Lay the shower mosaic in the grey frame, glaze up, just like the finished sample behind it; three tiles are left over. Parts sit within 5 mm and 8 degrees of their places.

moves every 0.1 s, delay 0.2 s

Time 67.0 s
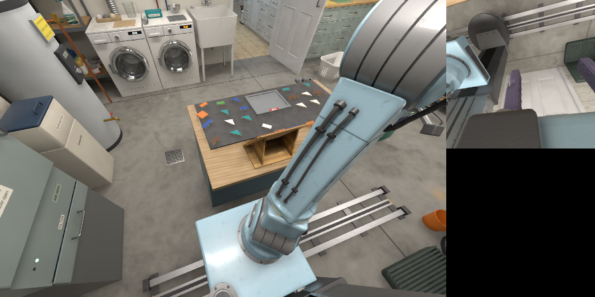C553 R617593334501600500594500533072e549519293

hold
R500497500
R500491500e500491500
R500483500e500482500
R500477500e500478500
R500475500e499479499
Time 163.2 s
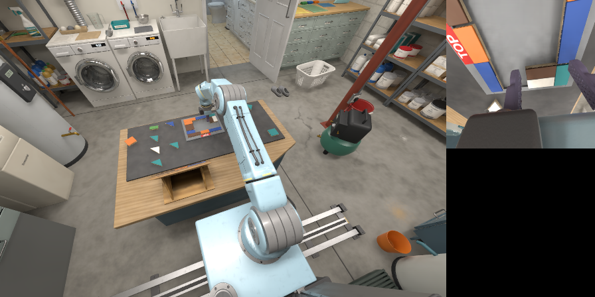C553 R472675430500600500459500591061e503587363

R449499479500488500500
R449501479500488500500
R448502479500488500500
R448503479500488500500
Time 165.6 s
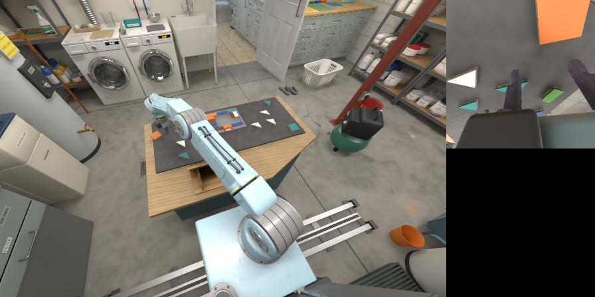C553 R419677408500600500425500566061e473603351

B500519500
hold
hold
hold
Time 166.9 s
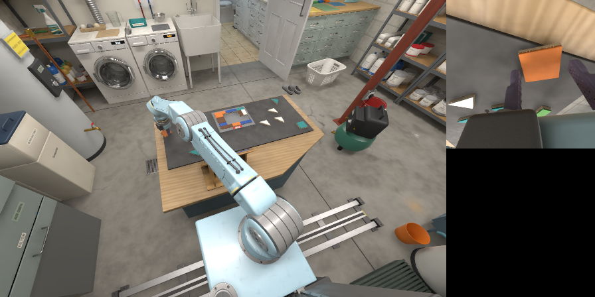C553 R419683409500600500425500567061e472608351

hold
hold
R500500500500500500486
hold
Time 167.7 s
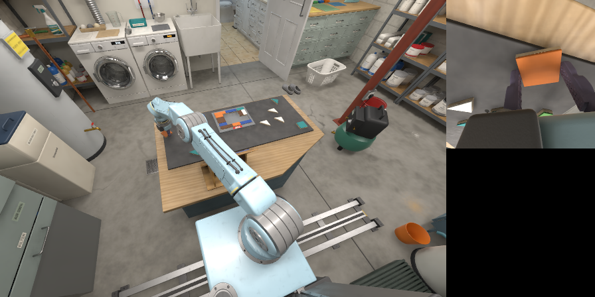C553 R419684409500600500426500567050e472608351

R500498500
R500491500500500500504
R502484501500501500500
R513486504500506500500
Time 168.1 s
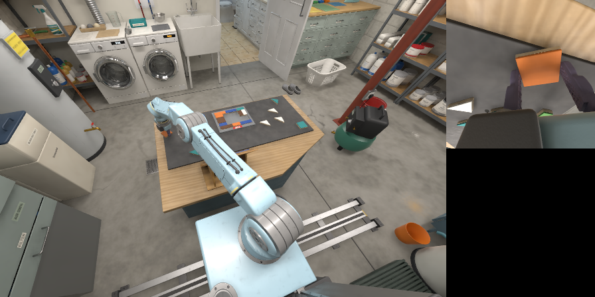C553 R419683409500600500426500567050e472607351

R526491508500513500500
R539493512500521500500
R548494515500526501500
R554495517500529500500
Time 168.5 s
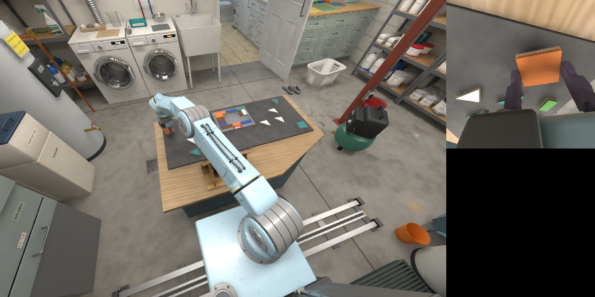C553 R427678411500600500436500577050e479596354

R558495518500531500500
R558496518500531500500
R559497518500531500500
R558498518500531500500
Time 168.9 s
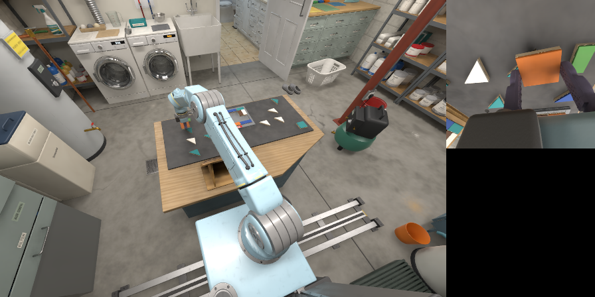C553 R451676419499600500476500597050e493585358

R557499518500531500500
R558499518500531500500
R558500518499531500500
R558500518499531500500
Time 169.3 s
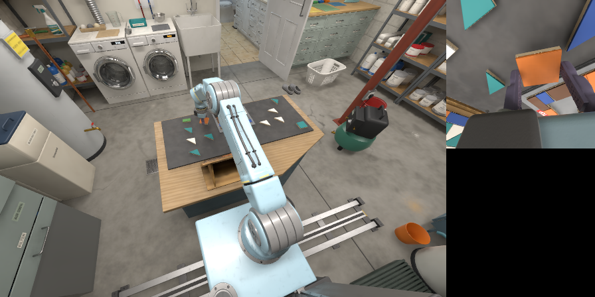C553 R477675427499600500524500597050e505581362

R558501519500531499500
R557501518500530499500
R557501518500530500500
R555502517500529500500
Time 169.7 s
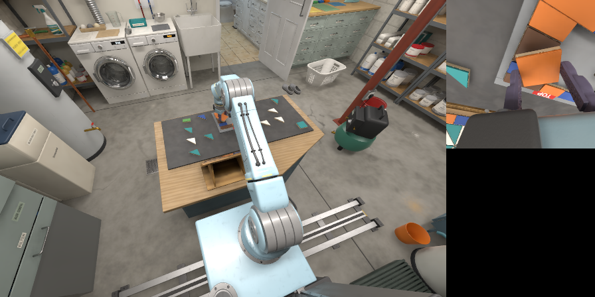C553 R502675435500600500566500575050e516584366

R549502515500526500500
R538502512500520500500
R527502509501515500500
R513501505501508499500
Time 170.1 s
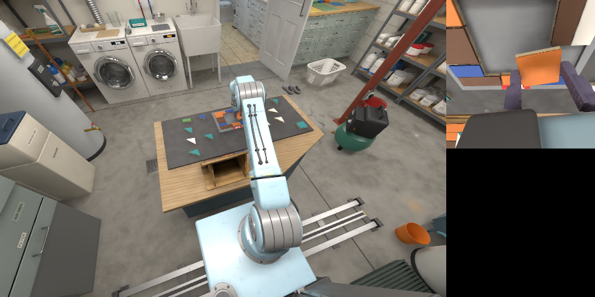C553 R525676442500600500591500541050e527589369

R504500502
hold
hold
hold
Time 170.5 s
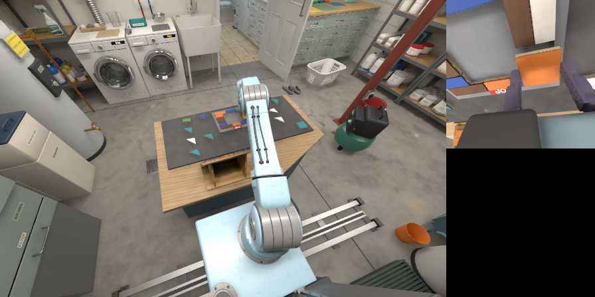C553 R530677444500600501595500532050e528591369

hold
R500504499
R500508499499500500500
R500512499
R500513500
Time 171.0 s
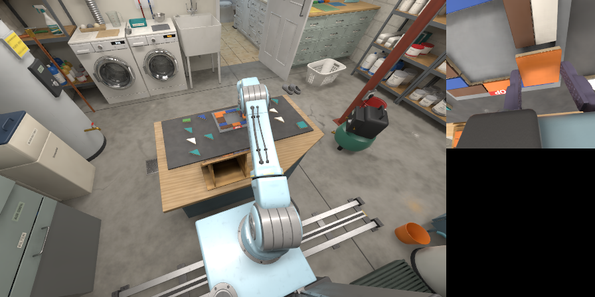C553 R530679444500600500595500532050e528592370

R500509500
R501504501
hold
hold
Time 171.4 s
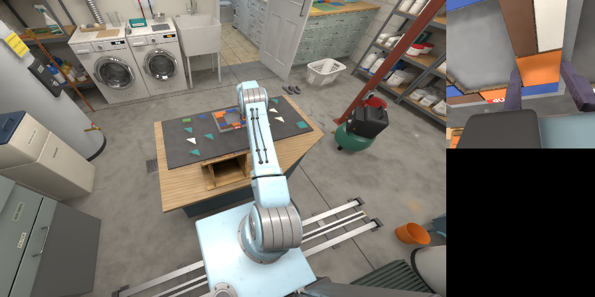C553 R531683444500600500595500532050e528595371

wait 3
R501500500
hold
hold
R501500500500500500515
R501500500500500500508
hold
hold
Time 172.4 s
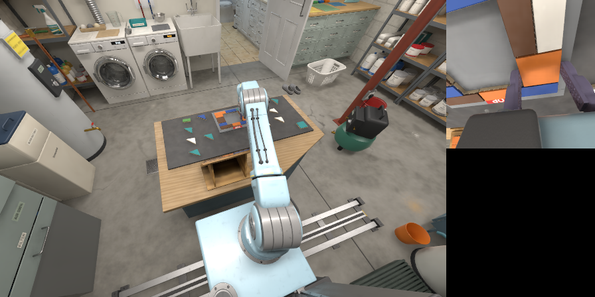C553 R531683444500600500595500532057e528595371

R501500500
R499500499
R499496499
R499489500
R506486498500496500500
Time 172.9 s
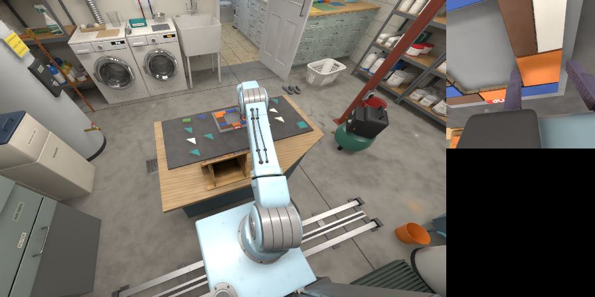C553 R530682444500600500595500532058e528594370

R519487493500487500500
R535490489500477500500
R547494485500469500500
R553499482500465500500
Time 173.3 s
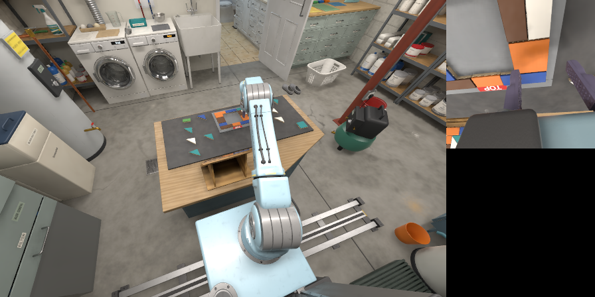C553 R538676441500600500587500549058e534587369

R553502482500465500500
R546505485500470500500
R536506489500476500500
R521505493500485500500
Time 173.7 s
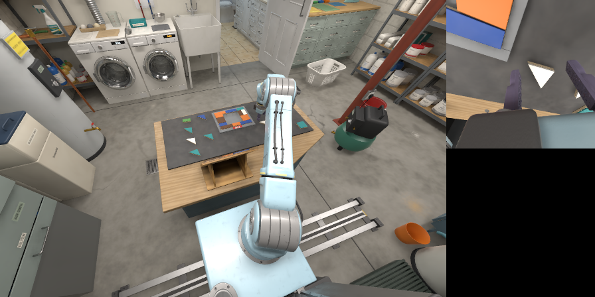C553 R561677434500600500552500586058e551582365

R509502497500494500500
hold
R500500500
hold
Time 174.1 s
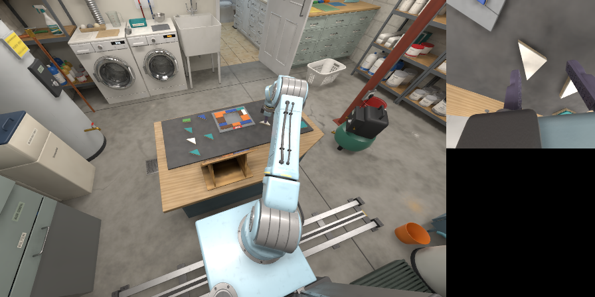C553 R566678432500600500540500592058e555582364

R500503500500500500488
R501509501
R501513501500501500500
R501513500
R500508500
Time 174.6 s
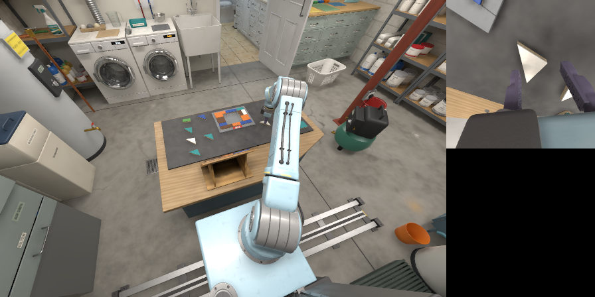C553 R567682432500600500540500592046e556584365

hold
hold
hold
R500500500500500500485
hold
